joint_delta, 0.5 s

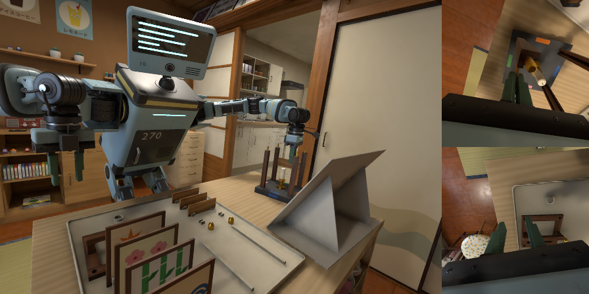R joints 109 88 -67 125 95 -98 36, 379 -424 157, 0 0 -100, -2 100 0, 36. L joints 142 45 -117 74 107 -82 -151, 610 375 146, 0 0 -100, 9 -100 0, 4. Torso joints 326. Base. Camera 957 -531 360, -64 74 -19, 74 67 9

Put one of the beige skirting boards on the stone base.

L426498487500474582506497 B500500500
